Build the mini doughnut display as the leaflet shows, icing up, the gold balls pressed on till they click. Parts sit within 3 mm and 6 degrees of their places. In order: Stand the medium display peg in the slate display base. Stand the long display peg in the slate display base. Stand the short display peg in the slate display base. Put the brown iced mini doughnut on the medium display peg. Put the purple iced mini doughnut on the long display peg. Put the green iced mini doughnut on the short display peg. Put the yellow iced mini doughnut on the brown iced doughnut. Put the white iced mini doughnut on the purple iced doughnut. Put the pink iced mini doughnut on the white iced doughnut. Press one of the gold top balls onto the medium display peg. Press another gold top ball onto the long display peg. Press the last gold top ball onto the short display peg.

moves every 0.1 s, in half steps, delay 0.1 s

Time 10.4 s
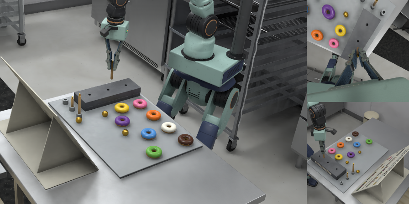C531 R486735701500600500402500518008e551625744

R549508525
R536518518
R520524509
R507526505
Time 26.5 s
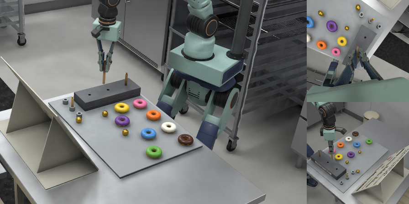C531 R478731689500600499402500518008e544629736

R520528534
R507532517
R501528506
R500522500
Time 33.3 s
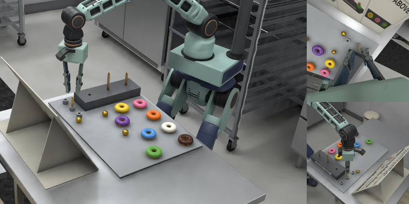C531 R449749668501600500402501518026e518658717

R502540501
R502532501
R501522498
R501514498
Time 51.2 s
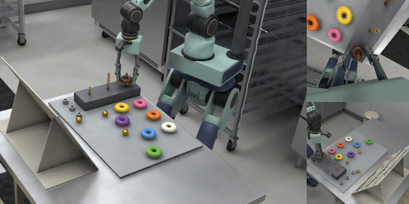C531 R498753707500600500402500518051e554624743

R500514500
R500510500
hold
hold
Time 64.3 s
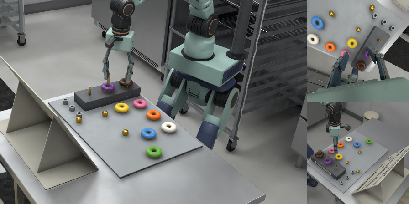C531 R492737674500600500402500518072e550630729

R547516413
R545516412
R544516413
R544516413
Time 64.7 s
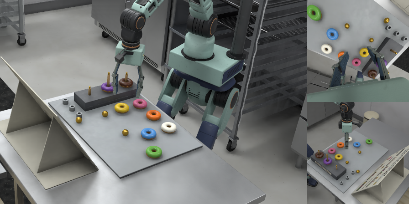C531 R501740657500600501402500518072e550633722

R546514415
R548514414
R549516413
R548516411
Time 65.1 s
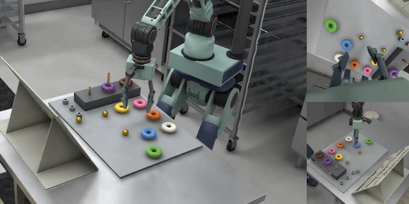C531 R513743636500600501402500518072e552642708

R545514412
R545512412
R542516412
R538524419
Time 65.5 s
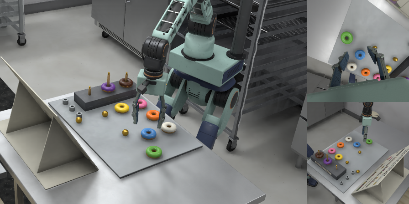C531 R521746619500600501402500518072e553650699

R529540438
R520554461
R511556481
R506552492
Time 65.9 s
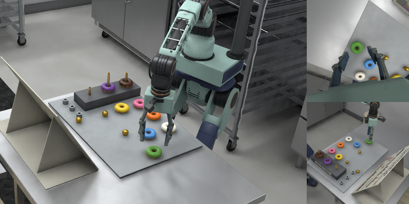C531 R527755608500600501402500518072e554663689

R502544497
R500538500
R499526502
R500516500
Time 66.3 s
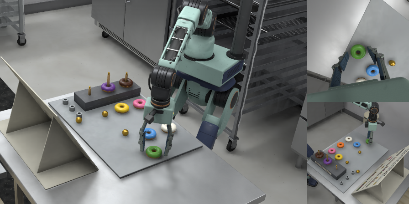C531 R528764607500600500402500518072e554667686

R500508500
hold
hold
hold
hold
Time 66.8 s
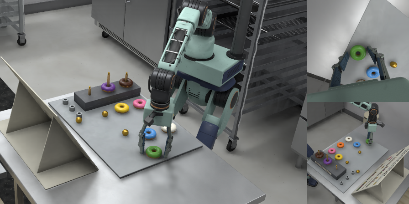C531 R528766607500600500402500518072e554668686

R500500500500500500481
hold
hold
hold
hold
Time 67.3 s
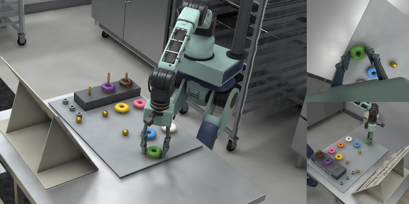C531 R527766607500600500402500518055e554668686

hold
R500500500500500500497
R500500500500500500496
R500500500500500500509
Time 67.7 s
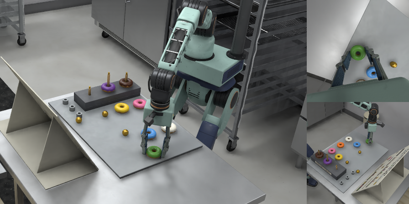C531 R528766607500600500402500518053e554668686

hold
hold
hold
hold
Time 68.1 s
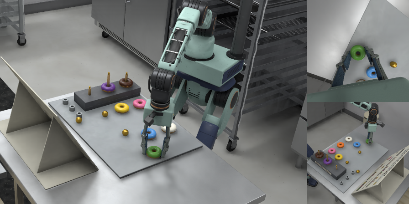C531 R528766607500600500402500518053e554668686

R500494500
R500486500
R499474502
R499466502
R499456502
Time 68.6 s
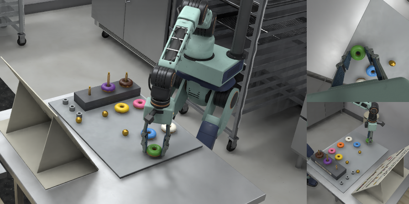C531 R527763607500600500402500518053e554666687

R499446502e509484509
R494438508
R486436520
R467452540
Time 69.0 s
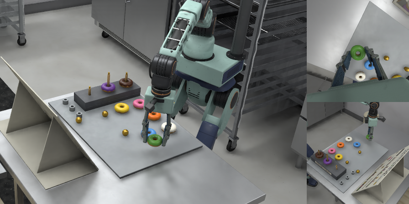C531 R527752608500600500402500517053e555662689

R450470557
R439486565
R441494566
R442496569
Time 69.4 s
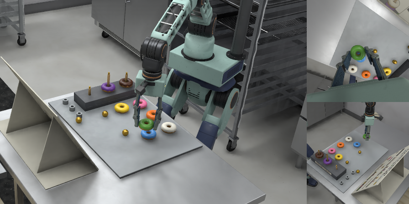C531 R517744619500600499402500518053e552653697

R440494571
R442496569
R443496567
R443496567
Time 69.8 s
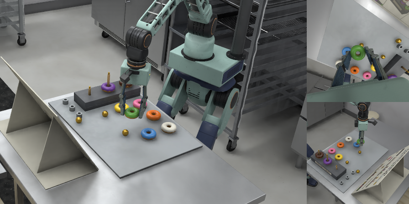C531 R504743634500600499402500518053e548646706

R439494569
R438494567
R440496568
R440494571
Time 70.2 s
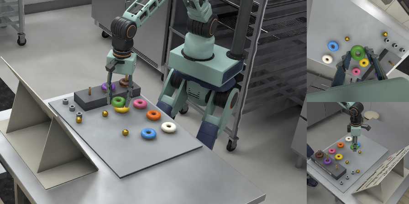C531 R491742649500600500402500517053e543642713

R443494575
R441494573
R442496572
R446496567
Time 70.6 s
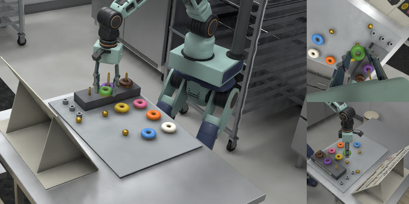C531 R479741664500600500402500517053e539639720

R451496559
R460496550
R467500540
R476510530
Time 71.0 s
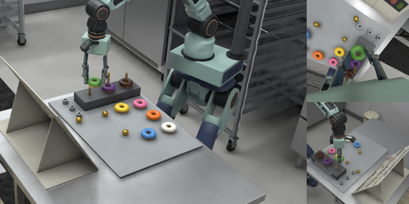C531 R468740678500600500402500518053e535638725

R483520520
R491522509
R496518502
R498512499
